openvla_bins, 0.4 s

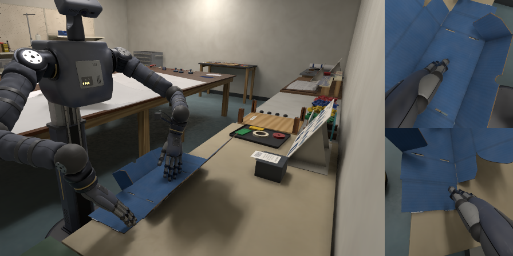R -273 269 706, -32 93 20, 84 19 50, 30, tips 56 104 75, 27 144 97, 5 154 102, -18 145 98, -40 123 85. L -137 142 1077, -53 66 53, -26 -72 64, 29, tips 55 -104 75, 27 -143 97, 5 -153 103, -18 -145 98, -40 -123 85. Base. Camera 1347, 3 -94 -34

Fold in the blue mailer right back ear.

183 160 138 137 125 108 80 128 128 128 128 128 128 128 128 128 128 128 128 128 128 128 128 128 128 128 128 128 71 128 128 128 128 128 128 128 128 128 128 127 127 128 128 128 128 128 128
